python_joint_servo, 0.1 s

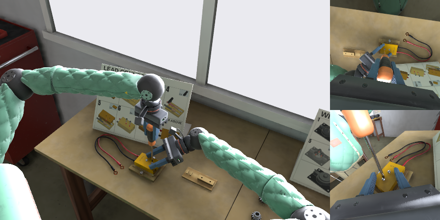R joints -65 113 60 118 164 -64 89, 581 -214 913, -39 83 -40, 91 42 0, 50. L joints 111 8 -81 99 -68 98 -111, 576 -220 1068, 0 1 -100, 43 90 1, 29. Torso joints 456. Base. Camera -182 -423 1858, 74 15 -65, 21 -98 1
right.servo_j([-1.139, 1.979, 1.049, 2.060, 2.857, -1.120, 1.554])
right.gripper.move(0.050)
left.servo_j([1.934, 0.134, -1.418, 1.736, -1.186, 1.705, -1.934])
left.gripper.move(0.029)
torso.move(0.456)
base.move(0.000, 0.000, 0.000)

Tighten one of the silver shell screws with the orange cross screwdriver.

right.servo_j([-1.140, 1.980, 1.046, 2.061, 2.850, -1.118, 1.554])
left.servo_j([1.992, 0.146, -1.483, 1.737, -1.137, 1.637, -1.441])
left.gripper.move(0.020)
